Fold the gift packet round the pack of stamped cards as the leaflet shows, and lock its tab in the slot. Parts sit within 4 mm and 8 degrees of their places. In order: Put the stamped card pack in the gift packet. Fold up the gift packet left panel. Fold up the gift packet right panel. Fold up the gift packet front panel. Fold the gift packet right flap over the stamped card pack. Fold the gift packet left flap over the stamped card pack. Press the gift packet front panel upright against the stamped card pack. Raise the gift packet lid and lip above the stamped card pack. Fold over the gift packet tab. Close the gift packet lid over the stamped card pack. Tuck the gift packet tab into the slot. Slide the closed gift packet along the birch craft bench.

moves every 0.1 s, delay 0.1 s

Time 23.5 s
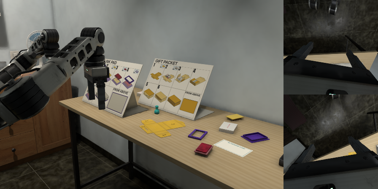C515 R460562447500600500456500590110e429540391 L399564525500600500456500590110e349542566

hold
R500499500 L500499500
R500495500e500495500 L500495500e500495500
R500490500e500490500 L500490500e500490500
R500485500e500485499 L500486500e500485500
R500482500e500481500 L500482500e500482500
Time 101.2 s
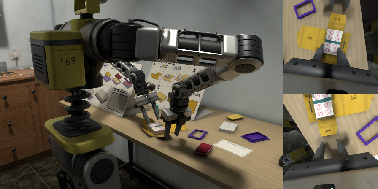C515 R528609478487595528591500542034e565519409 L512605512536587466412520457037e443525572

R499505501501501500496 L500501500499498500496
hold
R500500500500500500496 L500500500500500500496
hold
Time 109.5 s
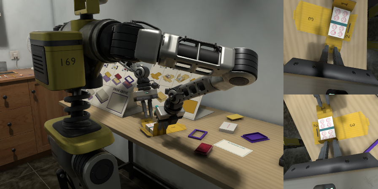C515 R520605494477583551591500541016e564526410 L506605529512595473408500461016e443517573

L493509516503500502500e498499501
L495512512
L497513506
L498512503501500500500
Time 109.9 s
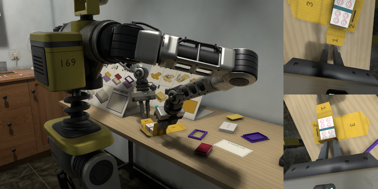C515 R520605494477583551591500541016e564526410 L503609534510596475408499460016e442518573

L499508500
hold
L500501500
hold
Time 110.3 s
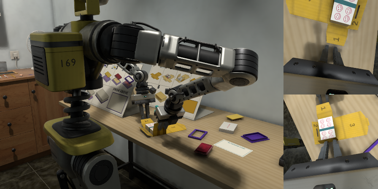C515 R520605494477583551591500541016e564526410 L503612535510597476408500461016e443519573

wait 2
L501498498
L502498496
L503498494
L503498493
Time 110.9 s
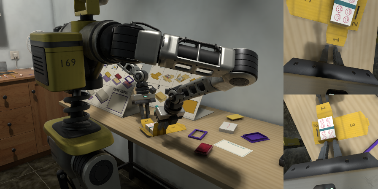C515 R520605494477583551591500541016e564526410 L504612534510597476408500460016e444519572

L503497493498500499500
L503496494497500499500
L502494494496500498500
L503492493495500497500
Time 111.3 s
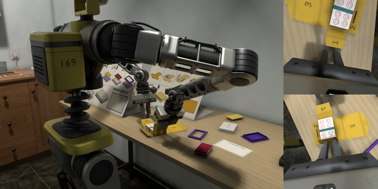C515 R520605494477583551591500541016e564526410 L505610531511596474408499461016e443519573

L503492492493500497500
L503493492493500497500
L503494492493500497500
L504494491493500497500
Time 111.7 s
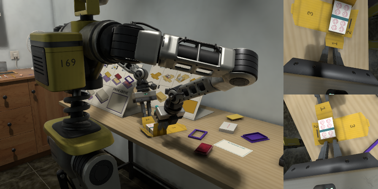C515 R520605494477583551591500541016e564526410 L506607528515592465408500461016e440521573

L504496491493500497500
L505497491494500497500
L504499491494500498500
L505499491495500498500
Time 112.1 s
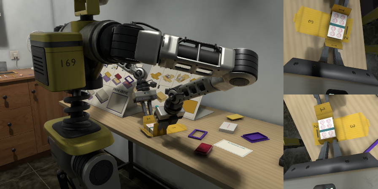C515 R520605494477583551591500541016e564526410 L508605524519588456408500461016e439523573

L504500491495500498500
L504500491495500498500
L503501492496500498500
L503501493497500499500
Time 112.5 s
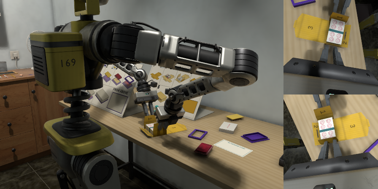C515 R520605494477583551591500541016e564526410 L509605520521584450408500461016e439526573

hold
hold
hold
R500500501 L500500499
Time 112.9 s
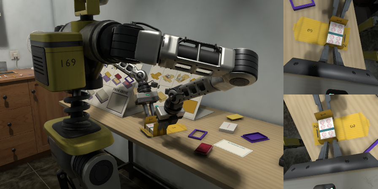C515 R520605494477583551591500541016e564526410 L510605519522583448408499461016e439526572

R499500503 L501500497500500499500
R499500504501501500500 L501500496499500499500
R499499504 L501500496
R499499504501501501500 L501500496
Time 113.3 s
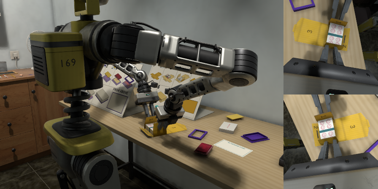C515 R520605495478583552592500540016e564527411 L510605518522582448408500460016e439527572

R499499505502500501500 L502500496499500499500
R498500505 L502500495
R498500505502500500500 L502499495499500499500
R498500505 L502499495498500499500
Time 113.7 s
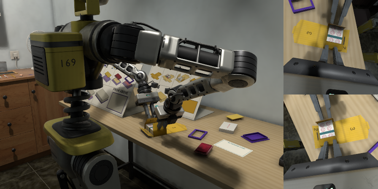C515 R519605497477581553592500540016e563528412 L511605516523582447408500460016e440527572

R499500505501501501500 L502500495
R498500505501500501500 L502500495498500500500e504499499
R497500505502500501500 L503500495
R497501505 L503500495
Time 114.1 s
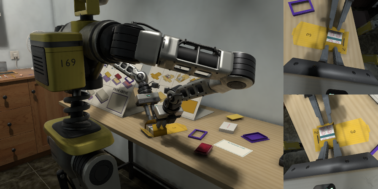C515 R519605499476580555592500540016e563529413 L512605514524580445408500460016e441527572

R498501505 L502501496
R498501505 L502501495
R498501505 L501502496
R498502503 L501503496
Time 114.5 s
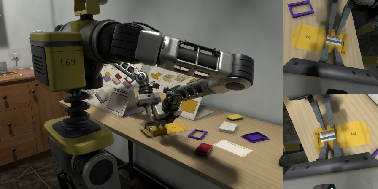C515 R518605501476580556592500540016e563530414 L513605512524580445408500460016e443528571

R499502502 L501503497
R499503502 L501503497
hold
R500502501 L500502499
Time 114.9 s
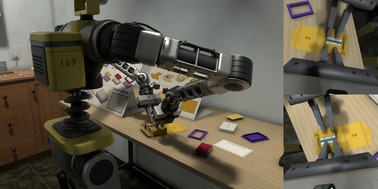C515 R517606502476580556592500540016e563531415 L513606511524580445408500460016e444528571

hold
hold
R500500500
hold
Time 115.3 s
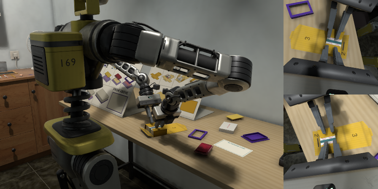C515 R517606502476580556592500540016e563531415 L513606511524580445408500460016e444528571

hold
hold
L500501501
L499501502
L499501503
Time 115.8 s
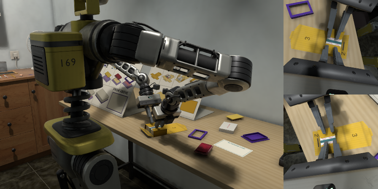C515 R517606502476580556592500540016e563531415 L513606511524580445408500460016e443528571

L499501503
L499501503
L499502503
L499502503
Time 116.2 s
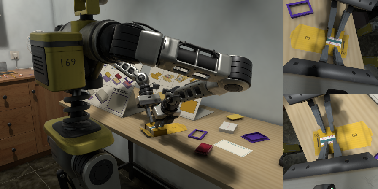C515 R517606502476580556592500540016e563531415 L513606512524580445408500460016e443528571

L499501503
L499501503
L499502503
L499501503
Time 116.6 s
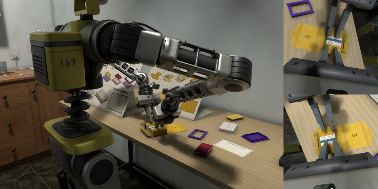C515 R517606502476580556592500540016e563531415 L512606513524580444408500460016e442528571

L499501503
hold
hold
hold
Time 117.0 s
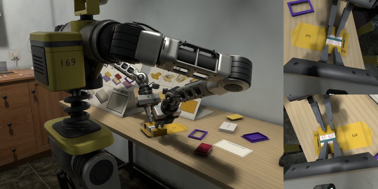C515 R517606502476580556592500540016e563531415 L512606514524580445408500460016e442528571

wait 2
R500501500
hold
R500502500
R500502501
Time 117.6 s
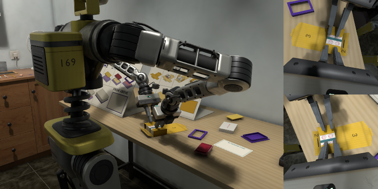C515 R517607502476580556592500540016e562532415 L512606514524580445408500460016e442528571

R500501501
R499501502 L500502500
hold
R499501502
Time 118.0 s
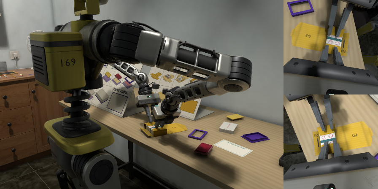C515 R517607503476580556592500540016e562532416 L512606514524580445408500460016e442528571

R500501502 L500501500
R500501502
hold
hold
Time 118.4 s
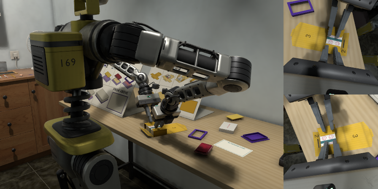C515 R517607503476580556592500540016e562532416 L512606514524580445408500460016e442528571

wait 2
R501498498
R502497495
R503496492
R503497490
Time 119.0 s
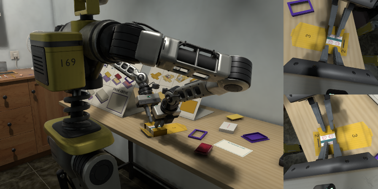C515 R517606502476580556592500540016e563531415 L512606514524580445408500460016e442528571

R503497489
R503498488
R504499487499500500500
R504501486
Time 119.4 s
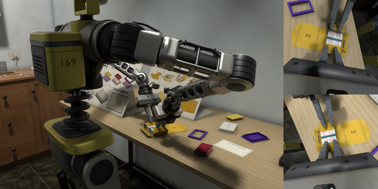C515 R519605497476580556592500540016e563529409 L512606514524580445408500460016e442528571

R504502486499500500500
R504502487
R504504489499500499500
R503506491498500499500
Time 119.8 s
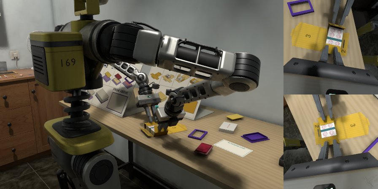C515 R520605492476580555592500539016e563528404 L512606514524580445408500460016e442528571

R502508493e500498500
R502509496499500500500
R501509499
R499508501 L500502501
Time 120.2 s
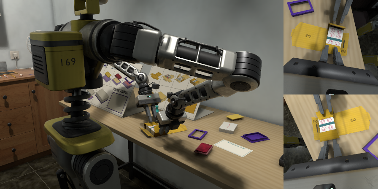C515 R521609489477582553592500540016e562529404 L512606514524580445408500460016e442528571

R498504504
R498501505
R499500505 L500501500
R499500505
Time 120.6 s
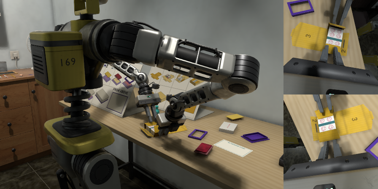C515 R521610490477582553592500540016e562530405 L512606514524580445408500460016e442528571

R498500504
R498500503
R499500503
R500500503
